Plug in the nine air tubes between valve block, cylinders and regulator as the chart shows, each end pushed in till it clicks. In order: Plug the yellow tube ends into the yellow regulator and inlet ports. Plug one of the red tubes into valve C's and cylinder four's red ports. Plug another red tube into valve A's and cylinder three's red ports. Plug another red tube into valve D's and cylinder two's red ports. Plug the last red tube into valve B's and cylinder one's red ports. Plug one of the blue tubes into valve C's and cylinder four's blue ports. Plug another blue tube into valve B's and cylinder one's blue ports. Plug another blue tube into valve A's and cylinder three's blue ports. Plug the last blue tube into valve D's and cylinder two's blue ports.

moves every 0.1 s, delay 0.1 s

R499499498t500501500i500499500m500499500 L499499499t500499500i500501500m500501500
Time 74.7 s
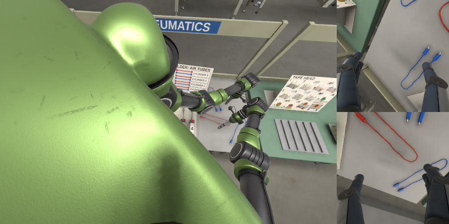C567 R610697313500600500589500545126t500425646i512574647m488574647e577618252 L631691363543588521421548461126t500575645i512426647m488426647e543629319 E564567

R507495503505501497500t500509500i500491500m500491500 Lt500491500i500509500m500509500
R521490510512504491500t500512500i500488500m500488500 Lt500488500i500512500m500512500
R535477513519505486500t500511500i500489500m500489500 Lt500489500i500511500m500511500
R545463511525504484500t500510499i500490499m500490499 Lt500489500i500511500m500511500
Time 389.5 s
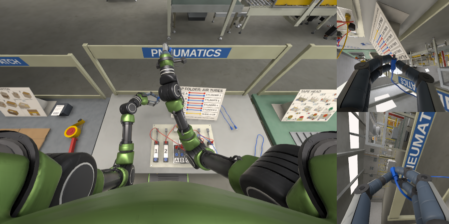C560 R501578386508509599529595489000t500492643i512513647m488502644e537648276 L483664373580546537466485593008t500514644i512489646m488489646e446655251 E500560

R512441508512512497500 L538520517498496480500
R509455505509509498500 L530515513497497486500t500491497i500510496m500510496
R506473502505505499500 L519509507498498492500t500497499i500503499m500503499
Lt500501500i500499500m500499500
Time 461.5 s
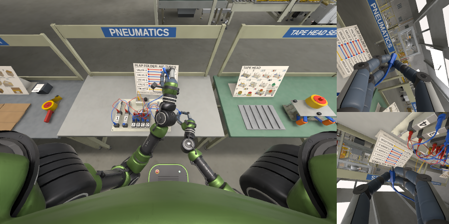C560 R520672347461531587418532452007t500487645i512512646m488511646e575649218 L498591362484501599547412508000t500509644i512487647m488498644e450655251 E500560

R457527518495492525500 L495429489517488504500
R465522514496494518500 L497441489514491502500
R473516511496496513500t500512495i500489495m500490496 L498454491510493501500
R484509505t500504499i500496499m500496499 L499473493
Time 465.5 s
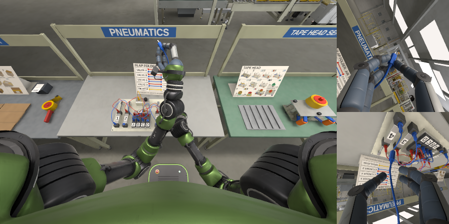C560 R506673348458567561418500443026t500478646i512521647m488521647e564654235 L496562358469478592551414497000t500509644i512487647m488498644e463652264 E500560

R508526492503499523500
R506530493502500523500
R500522499501500515500
R496512503
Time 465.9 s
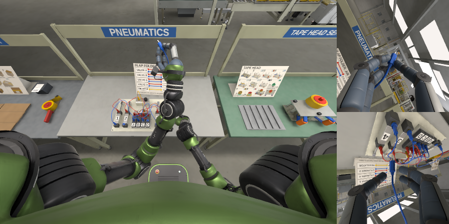C560 R507681347444555562420484442026t500478646i512521647m488521647e567653228 L496562358469477592551414497000t500509644i512487647m488498644e463652264 E500560

R496507503
hold
hold
R499499499
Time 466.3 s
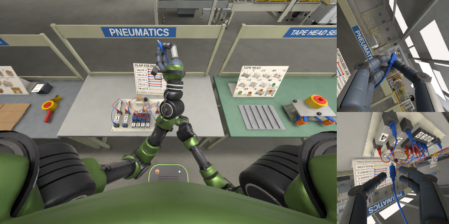C560 R506683348442553562421482442026t500478646i512521647m488521647e566653228 L496562358469478592551414497000t500509644i512487647m488498644e463652264 E500560

hold
hold
hold
hold
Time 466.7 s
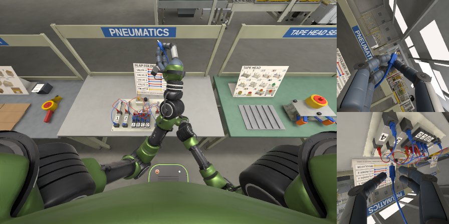C560 R506683348442553562421482442026t500478646i512521647m488521647e566653228 L496562358469478592551414497000t500509644i512487647m488498644e463652264 E500560

hold
hold
hold
hold
hold
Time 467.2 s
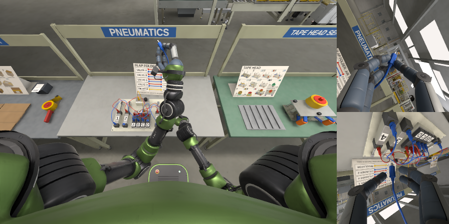C560 R506683348442553562421482442026t500478646i512521647m488521647e566653228 L496562358469478592551414497000t500509644i512487647m488498644e463652264 E500560

hold
hold
hold
hold
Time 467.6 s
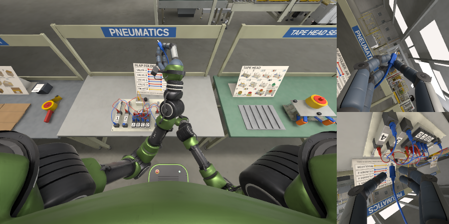C560 R506683348442553562421482442026t500478646i512521647m488521647e566653228 L496562358469478592551414497000t500509644i512487647m488498644e463652264 E500560

hold
hold
R499500499502501501500t500506500i500495500m500495500
R499500499503501501500
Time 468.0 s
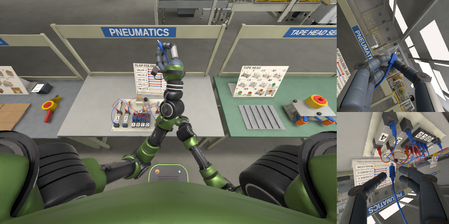C560 R506683348442553562421482442026t500478646i512521647m488521647e566653228 L496562358469478592551414497000t500509644i512487647m488498644e463652264 E500560

R498500499503501501500i500495500m500495500
Rt500506500i500495500m500495500
R499500499501500500500t500506500i500495500m500495500
Rt500506500i500495500m500495500
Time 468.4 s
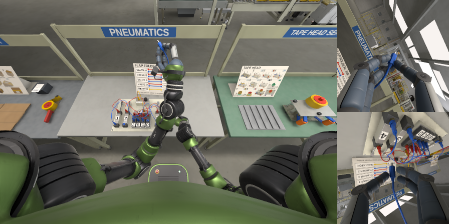C560 R505683348443551564420482442015t500484646i512516647m488516647e567653228 L496562358469478592551414497000t500509644i512487647m488498644e463652264 E500560

Rt500506500i500495500m500495500
Rt500501500i500495500m500499500
Rt500502499i500499499m500498499
Rt500508496i500495498m500493497
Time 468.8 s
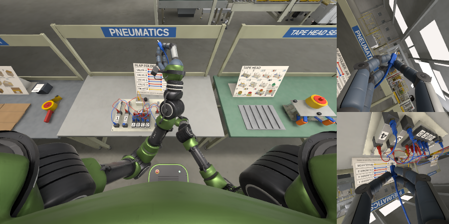C560 R506683348443551564420483442006t500489646i512511647m488513647e567653227 L496562358469478592551414497000t500509644i512487647m488498644e463652264 E500560

Rt500515493i500491496m500488495
Rt500516492i500490495m500488495
R499499499i500490495
R495497504494500499500 L489509501495501493500
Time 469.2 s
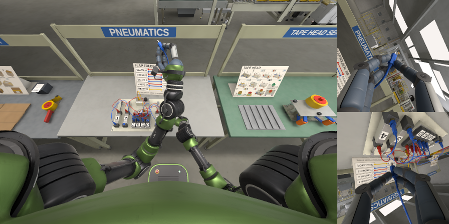C560 R506683348443551564420483442003t500491645i512510646m488512647e567653227 L496562358469478592551414497000t500509644i512487647m488498644e463652264 E500560

R489494511486500498500t500513494 L475523504489503484500
R483490516478497497500i500489496m500488495 L459538507482504475500
R480490517473494496500t500514493i500488495m500487495 L448547510478504469500
R480490516471490496500t500515492m500486494 L442552511476502465500
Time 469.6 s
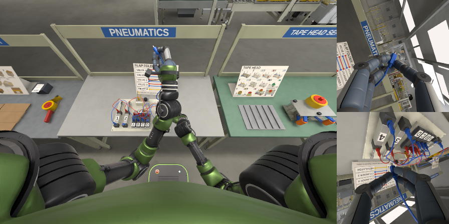C560 R503682351443560557420477445003t500491644i512510646m488512647e562654235 L489569360469492595538408505000t500509644i512487647m488498644e460653262 E500560

R481491515471487497500 L441554511475499464500
R484491514471485498500i500488495 L441556511475496464500
R486492513472484499500t500515493 L442556511475494465500
R487493512473484499500 L442556511475492466500
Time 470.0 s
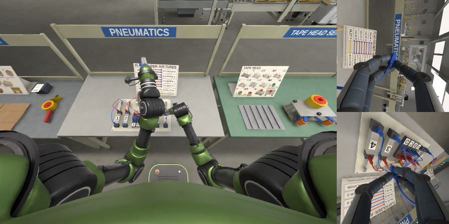C560 R497680356440576525426460445002t500492644i512510646m488512647e551654257 L469589364475532591497405533000t500509644i512487647m488498644e455654260 E500560

R488495511473483499500 L442555511474490466500
R489496511473484499500 L441555512474488467500
R491497510473485499500 L441555513474487467500
R492498508474487499500 L442555513473487468500
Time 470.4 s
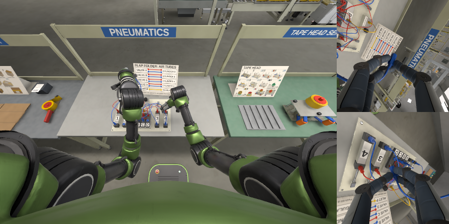C560 R492678359440579486437443447002t500492644i512510646m488512647e543648280 L449610368488566574457429556000t500509644i512487647m488498644e450653264 E500560

R493498507475489499500 L443553512472487468500
R487496508481491500500 L445551512472488469500
R478493513491494502500 L448548511471489469500
R465495516500496503500 L452546509471490470500
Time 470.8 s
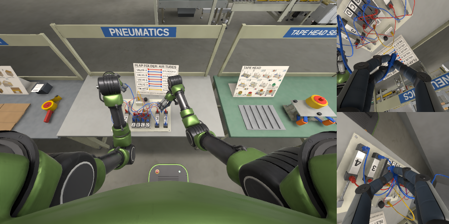C560 R489678361445570455443429458002t500492644i512510646m488512647e538637298 L429630372509587548428473563000t500509644i512487647m488498644e443650276 E500560

R454499516506498504500 L456543507470491470500
R449510508507499504500 L460541505470492471500
R449521498507500504500 L464540502469493471500
R456532488506500503500 L467545495474494477500
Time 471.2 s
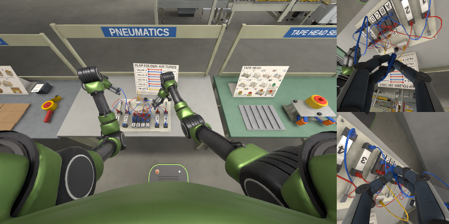C560 R475678367444569454448428455002t500492644i512510646m488512647e531629305 L414647375540590517420524555000t500509644i512487647m488498644e430643289 E500560

R463538482506501503500 L469554486481495484500
R475535481510502504500 L478562473
R485526483516503505500 L488565461499499498500
R493517487523503505500 L499565451503501501500
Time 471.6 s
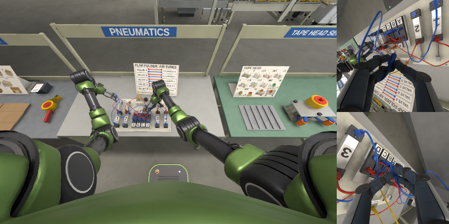C560 R461690362441570459451429449002t500492644i512510646m488512647e527631299 L404665370560580498427555540000t500509644i512487647m488498644e422639291 E500560

R498513488528503504500 L505565448504501502500
R499513489531503502500 L508561454510502503500
R499514489531503502500 L507555464520502504500
R499515490529502501500 L505544475526501506500
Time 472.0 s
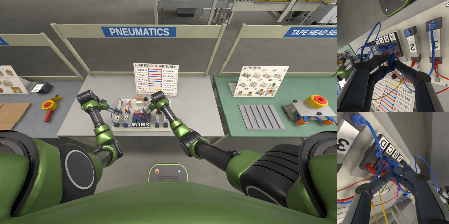C560 R458696360437576484451446432002t500492644i512510646m488512647e532643284 L403688355559581501427552544000t500509644i512487647m488498644e429649274 E500560

R500514490526500501500 L503534484527500506500
R501511492520499501500 L502521491521499505500
R502507495512499501500 L502512495513499503500
R501503498506500501500
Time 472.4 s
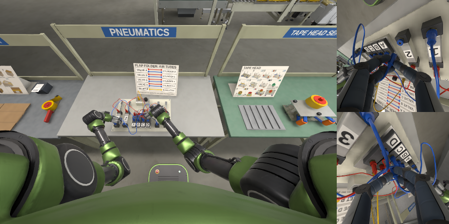C560 R458701358436577509451469418002t500492644i512510646m488512647e538650270 L404702349554581525425533557000t500509644i512487647m488498644e439654256 E500560

R501501499
L501500500501500500500
hold
hold
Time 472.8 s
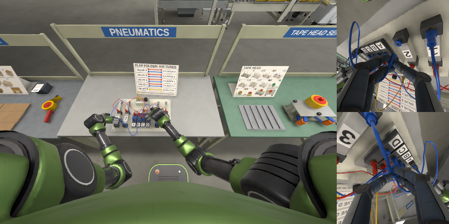C560 R458702357436576513452473417002t500492644i512510646m488512647e539651267 L405703349553580529424529558000t500509644i512487647m488498644e441655253 E500560

hold
hold
hold
R503500500 L502499499
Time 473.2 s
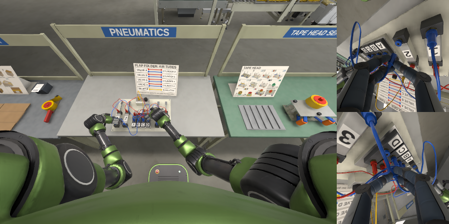C560 R458702357436576513452473417002t500492644i512510646m488512647e539651268 L405703349553580529424528559000t500509644i512487647m488498644e441655253 E500560

hold
L502498499
hold
hold
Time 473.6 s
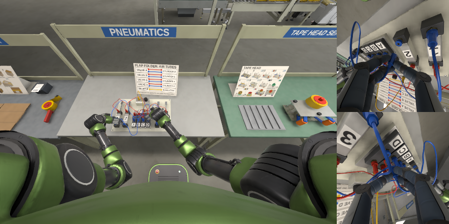C560 R458702357436576513452473417002t500492644i512510646m488512647e539651267 L405703349553580529424529559000t500509644i512487647m488498644e441655252 E500560

hold
hold
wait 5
R507497498502502501500 L504480500506500509500
R513496498504505502500 L507460501513501519500
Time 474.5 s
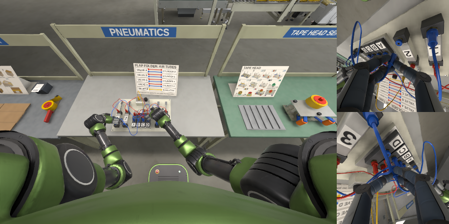C560 R458702357436576513452473417002t500492644i512510646m488512647e539651267 L405703349553580529424528559000t500509644i512487647m488498644e441655253 E500560

R521494497507508503500 L513439502519502528500
R525493496509510503500 L519429501522504532500
R526492496510512503500 L525424502523506533500
R525492496511512503500 L529423503524508534500
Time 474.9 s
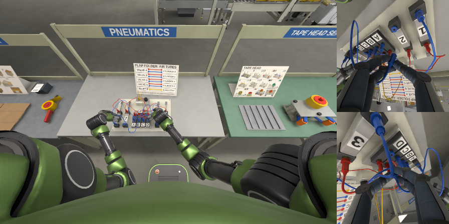C560 R464700357435573523446477419002t500492644i512510646m488512647e544653261 L408686350530585544422495562000t500509644i512487647m488498644e449655241 E500560

R523492497511511504500 L533425504524509534500
R522492497511510504500 L536426505524511533500
R520491497511510505500 L540428505523512533500
R520491497511509505500 L543429504522513533500
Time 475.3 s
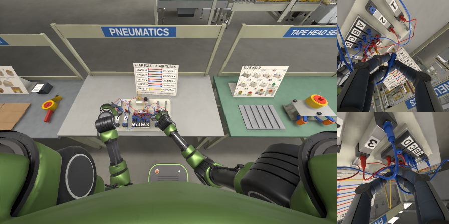C560 R472698357437566541436485425002t500492644i512510646m488512647e550655254 L417660352502576565440449562000t500509644i512487647m488498644e452653227 E500560

R520491497511508504500 L546431504522514532500
R519490497511508504500 L548432504521514531500
R519490497510507505500 L549434504520513530500
R518489497511506505500 L550435505520511529500
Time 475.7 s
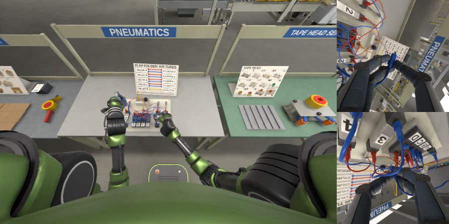C560 R479694357439556555429491430002t500492644i512510646m488512647e555655247 L432635355487555583476417551000t500509644i512487647m488498644e447651220 E500560

R518490498511506505500 L551436505519509526500
R518489498511505505500 L552437505519508524500
R518489498510505505500 L553439504518506521500
R520489497510505505500 L554440504518504518500
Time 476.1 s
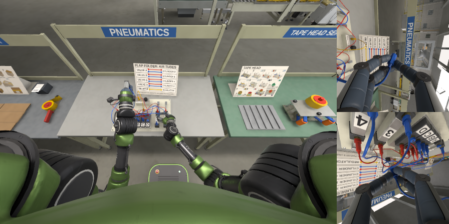C560 R485690356440545566425495435002t500492644i512510646m488512647e560655242 L449612357483530594511406532000t500509644i512487647m488498644e441653225 E500560

R520489497510504505500 L556441505517502514500
R522489496510504505500 L557442505517501511500
R522490497509504505500 L558443505516499508500
R521491497508504504500 L558444504515498506500
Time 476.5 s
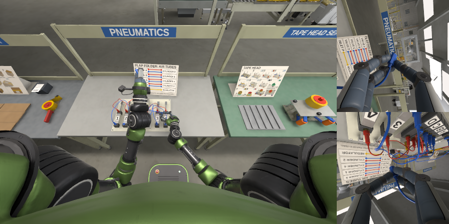C560 R492686356441533574422498438002t500492644i512510646m488512647e564654237 L468591359482506598530405512000t500509644i512487647m488499644e443655240 E500560

R519493497507503504500 L556445504514498503500
R517495497506502503500 L552449504512498501500
R514496497504502502500 L543458502509499500500
R512497497503502501500t500514493 L533468501506499499500
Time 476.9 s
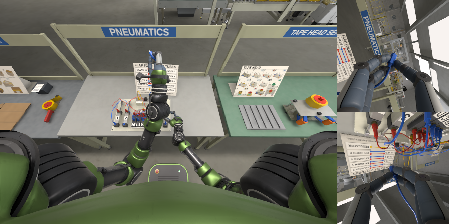C560 R498684355443524578419499441002t500492644i512510646m488512647e566654232 L488571361479489597535406497000t500509644i512487647m488499644e455654258 E500560

R507498497t500507496i500494496m500491496 L519480500504500499500
Rt500495500i500504499m500501499
R500499499t500487501i500510500m500508499
Rt500486502i500512501m500509500
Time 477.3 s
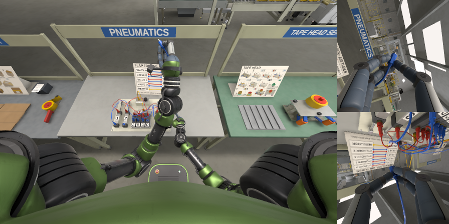C560 R502683355444521580418500442003t500491644i512510646m488512647e566653230 L496563362478483596534406492000t500509644i512487647m488499644e463651266 E500560

Rt500488502m500509501
Rt500495501i500505501m500504501
Ri500501500
hold
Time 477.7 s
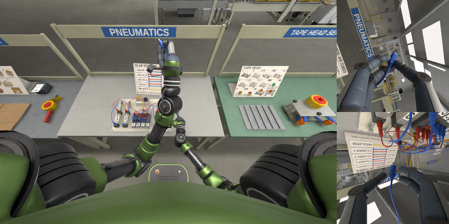C560 R502683355444521580418500442027t500477646i512521646m488521647e567653230 L496563362478483596534406491000t500509644i512487647m488499644e463651266 E500560

R500499498
R500499497
R504496492499500499500
R507493488498501498500
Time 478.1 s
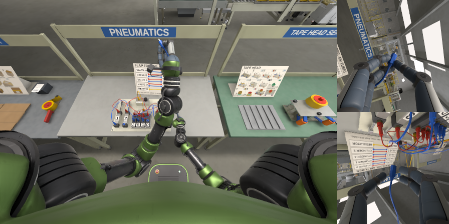C560 R502683354444521580418500442027t500477646i512521646m488521647e567653230 L496563362478483596534406491000t500509644i512487647m488499644e463651266 E500560

R508490487495503494500
R506489490491504490500
R503488493487504488500
R501488495484503488500
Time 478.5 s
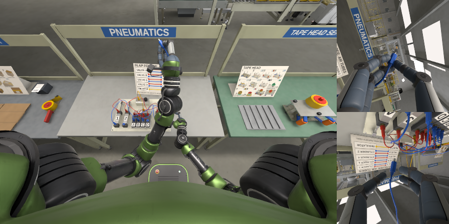C560 R504680351447529580417502445027t500477646i512521646m488521647e569652228 L496563362478483596534406491000t500509644i512487647m488499644e463651266 E500560

R500488496483502488500
R500487497482500489500
R500487497481497490500
R500487497482496492500
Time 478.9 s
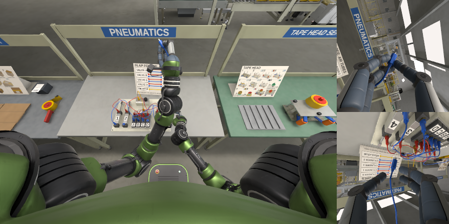C560 R505677350456551574415503447027t500477646i512521646m488521647e568653231 L496563362478483596534406491000t500509644i512487647m488499644e463651266 E500560

R500489498487496494500
R500493498492497497500
hold
hold
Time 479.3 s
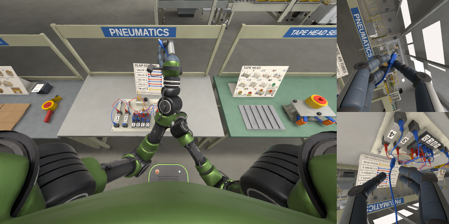C560 R506674349457566562418500443027t500477646i512521646m488521647e564654235 L496563362478483596534406491000t500509644i512487647m488499644e463651266 E500560

hold
hold
hold
R498500500 L499500498
L498500498
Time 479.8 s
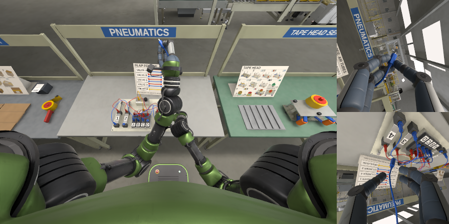C560 R506673349457567560418499442027t500477646i512521646m488521647e563654235 L496563362478483596534406491000t500509644i512487647m488499644e463651266 E500560

hold
hold
hold
hold
hold
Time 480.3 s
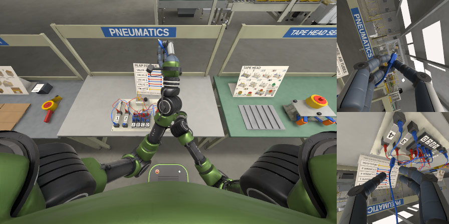C560 R505674349457567561418499442027t500477646i512521646m488521647e563654236 L496563362478483596534406491000t500509644i512487647m488499644e463651265 E500560

hold
hold
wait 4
R500508499504500509500
R501516500507500519500
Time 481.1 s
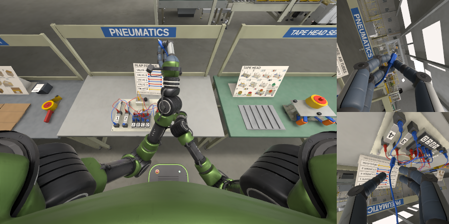C560 R505674349457567561418499442027t500477646i512521646m488521647e563654236 L496563362478483596534406491000t500509644i512487647m488499644e463651265 E500560

R500523502509501526500
R498521504508501527500
R494517506505500520500
R492512507
